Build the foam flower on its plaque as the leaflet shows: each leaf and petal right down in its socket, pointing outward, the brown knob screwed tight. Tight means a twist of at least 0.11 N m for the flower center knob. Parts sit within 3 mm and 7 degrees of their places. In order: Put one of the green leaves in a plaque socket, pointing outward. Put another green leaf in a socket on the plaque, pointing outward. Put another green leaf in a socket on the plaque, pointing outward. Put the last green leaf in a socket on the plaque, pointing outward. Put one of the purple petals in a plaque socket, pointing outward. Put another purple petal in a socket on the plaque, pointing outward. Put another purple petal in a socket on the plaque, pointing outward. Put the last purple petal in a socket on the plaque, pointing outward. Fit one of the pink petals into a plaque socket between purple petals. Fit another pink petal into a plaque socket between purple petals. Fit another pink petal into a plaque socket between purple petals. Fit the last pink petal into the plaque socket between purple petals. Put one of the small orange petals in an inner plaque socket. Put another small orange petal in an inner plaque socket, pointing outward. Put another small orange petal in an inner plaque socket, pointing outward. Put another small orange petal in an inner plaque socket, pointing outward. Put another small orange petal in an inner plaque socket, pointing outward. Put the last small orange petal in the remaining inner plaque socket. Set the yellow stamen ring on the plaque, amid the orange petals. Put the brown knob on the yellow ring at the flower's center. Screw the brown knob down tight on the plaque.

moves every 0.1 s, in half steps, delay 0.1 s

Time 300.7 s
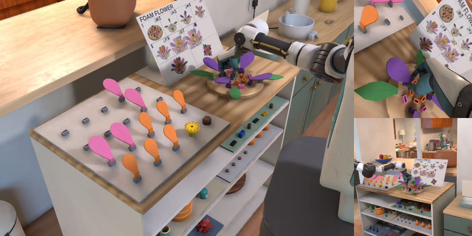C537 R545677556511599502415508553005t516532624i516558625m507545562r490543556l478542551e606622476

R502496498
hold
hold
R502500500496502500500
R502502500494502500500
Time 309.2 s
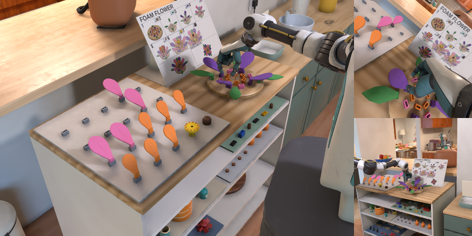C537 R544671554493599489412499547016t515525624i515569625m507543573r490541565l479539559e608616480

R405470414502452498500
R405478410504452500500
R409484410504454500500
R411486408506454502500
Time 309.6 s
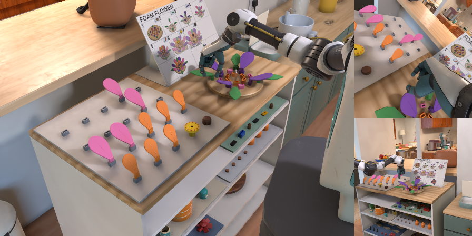C537 R524664537498599490401500515016t515525624i515568625m507544574r490540566l479539559e599621478

R410486404508456503500
R410488402510456505500
R408490400509458507500
R410496402509458507500
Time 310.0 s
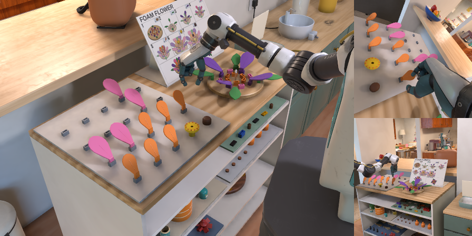C537 R506662519499600495401498483016t515525624i515568625m507544574r490540566l479539559e585628472

R412500402511460507500
R414500405513460507500
R418500405513462509500
R422502405513462509500
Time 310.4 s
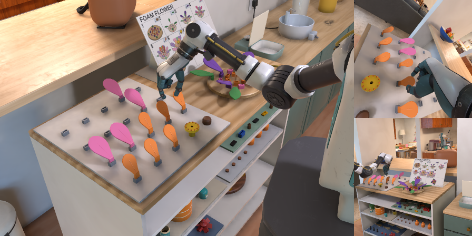C537 R488662500495600502410496456016t515525624i515568625m507544574r490540566l479539559e569634462

R422504403515464509500
R420508403517466511500
R425514408517470511500
R437522418517472509500
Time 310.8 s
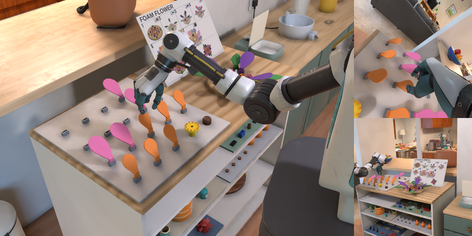C537 R473663483488599509423496437016t515525624i515568625m507544574r490540566l479539559e555636448

R453532436514478505500
R468544455510486505500
R484548475506494502500
R495544490
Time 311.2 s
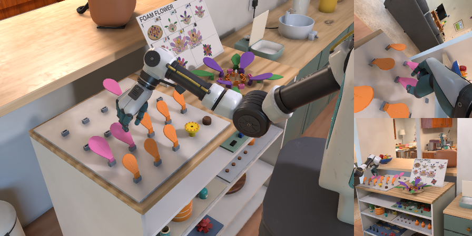C537 R460670468480596517436500423016t515525624i515568625m507544574r490540566l479539559e547637437

R500528498
hold
hold
hold
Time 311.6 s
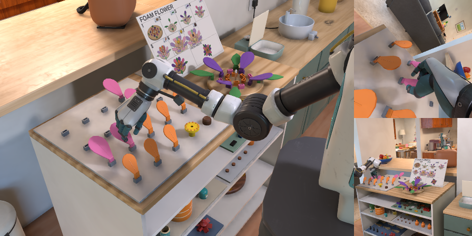C537 R460678467479596518436500423016t515525624i515568625m507544574r490540566l479539559e547638435

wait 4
R502498500
hold
hold
hold
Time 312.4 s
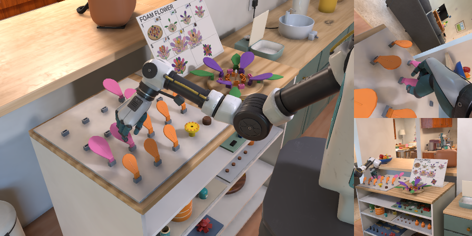C537 R460678468479596518436500423016t515525624i515568625m507544574r490540566l479539559e547638435

R498504498500498502500
R498514496
R498522496
R498526496
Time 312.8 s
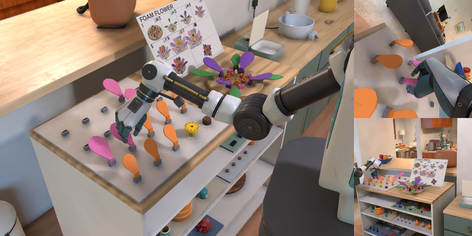C537 R459680468478596517437500422016t515525624i515568625m507544574r490540566l479539559e547638436

R498522498
R500518496
R500510498
R502504498
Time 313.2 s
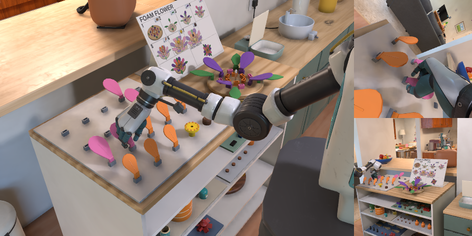C537 R459685467478596517437500422016t515525624i515568625m507544574r490540566l479539559e547638435

hold
hold
Rt500504500i500496500
hold
Rt500504500i500496500
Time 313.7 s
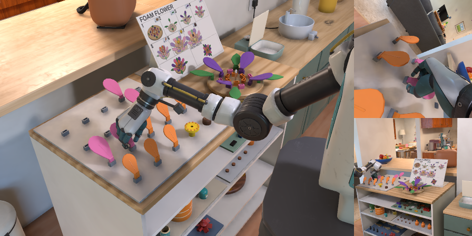C537 R459685468478596517437500422015t515526624i515568625m507544574r490540566l479539559e547638435

Rt500504500i500496500
Rt500504500i500496500
Ri500496500
Rt500500499i500499500
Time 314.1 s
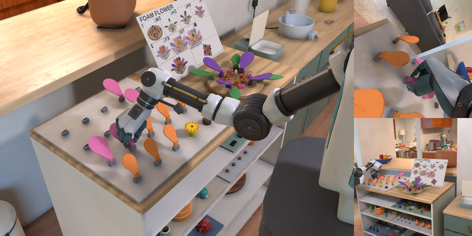C537 R459685468478596517437500422008t515531624i515563625m507544574r490540566l479539559e547638435

Rt500505498i501494498m500500499r500500499
Rt501510497i502490497m500500497r500500497l500500497
hold
Rm500500497r500500497
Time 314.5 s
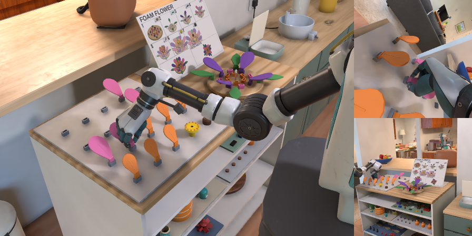C537 R459685468478596517437500422005t516533623i516560625m507544572r490540564l479539558e547638435

Rt500506499i500494498m500500497r500500497l501501498
Rm500500497l501501498
Rm500500497r500500497l501501498
Rm500500497l500500498
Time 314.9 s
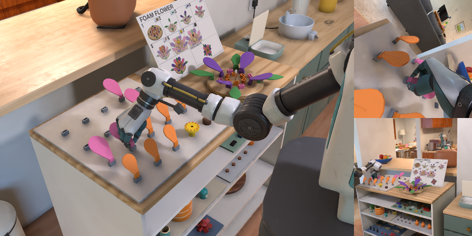C537 R459685468478596517437500422005t515532624i516560625m507544569r490540561l479540555e547638435

Rm500500497r500501497l500500498
R500494498
R500492498m500500497l500501498
R500486498
R502482498m500501498r499501499
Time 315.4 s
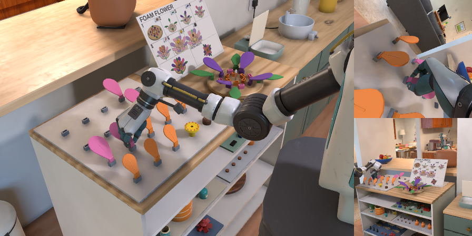C537 R459685468478596517437500422005t515532624i516560625m507544565r490541558l479541552e547638435

R502476498
R502476498
R502472498r500501499
R502472496
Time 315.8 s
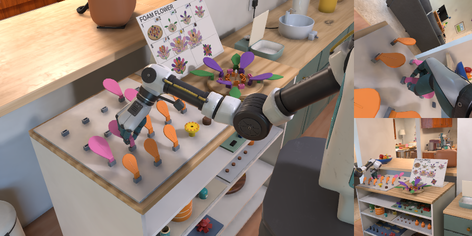C537 R459681468478596517437500422005t515533624i516560625m507545563r490542557l478541551e547638436

R502482496
hold
hold
R505480506498504498500
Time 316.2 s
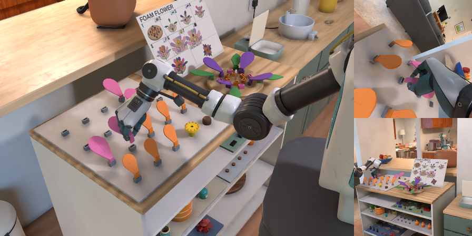C537 R459678468478596517437500422005t515533624i516560625m507545563r490542556l478541551e547638436

R515464517498508496500
R529456533497516490500
R545464544493522485500
R555468557493528483500
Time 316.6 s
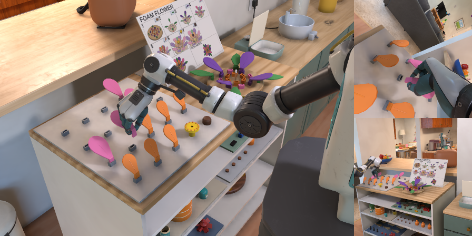C537 R462673471482597517433501426005t515533624i516560625m507545563r490542556l478541551e548637438

R561474565494532481500
R562478569494534481500
R562482569494534481500
R565484566495536484500
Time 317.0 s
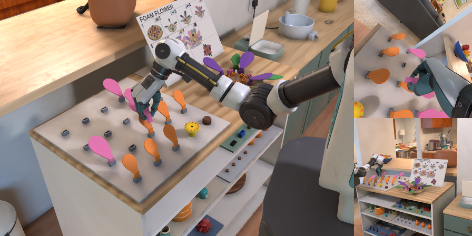C537 R473669482496599515421506439005t515533624i516560625m507545563r490542556l478541551e554637447

R565486562497536484500
R563488561497536484500
R563490563497536484500
R563488563499538486500
